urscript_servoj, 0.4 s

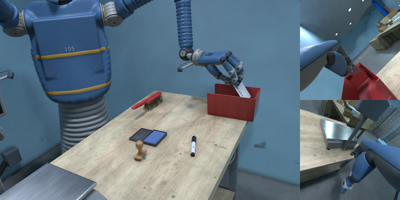R joints 127 3 -1 94 -7 4 5, 805 -288 960, 0 0 -100, 100 0 0, 154, tips 26 -17 196, 37 167 198, 7 168 200, -22 169 194. L joints 133 48 -17 110 -11 68 -25, 657 785 997, 49 48 -73, -69 -30 -66, 0, tips 27 -63 197, 36 -84 200, 7 -84 198, -22 -82 193. Torso joints 336. Camera 1718 124 1439, -90 19 -39, 24 97 -8
servoj([2.2129, 0.0509, -0.0098, 1.6339, -0.1302, 0.0749, 0.0787]) # right
rq_move(0) # right
set_thumb([0.026, -0.017, 0.196]) # right
set_index([0.037, 0.167, 0.198]) # right
set_middle([0.007, 0.168, 0.200]) # right
set_ring([-0.022, 0.169, 0.194]) # right
servoj([2.3196, 0.8359, -0.2996, 1.9127, -0.1881, 1.1850, -0.4312]) # left
rq_move(255) # left
set_thumb([0.027, -0.063, 0.197]) # left
set_index([0.036, -0.084, 0.200]) # left
set_middle([0.007, -0.084, 0.198]) # left
set_ring([-0.022, -0.082, 0.193]) # left
set_torso([0.336])

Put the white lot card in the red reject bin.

servoj([2.2168, 0.0556, -0.0081, 1.6357, -0.1323, 0.0710, 0.0772]) # right
set_index([0.037, 0.167, 0.199]) # right
set_ring([-0.022, 0.168, 0.194]) # right
servoj([2.0800, 0.8862, -0.1554, 1.8071, -0.2217, 1.2434, -0.4058]) # left
set_thumb([0.029, -0.081, 0.191]) # left
set_index([0.036, -0.071, 0.195]) # left
set_middle([0.007, -0.080, 0.196]) # left
set_ring([-0.022, -0.080, 0.192]) # left
set_torso([0.335])
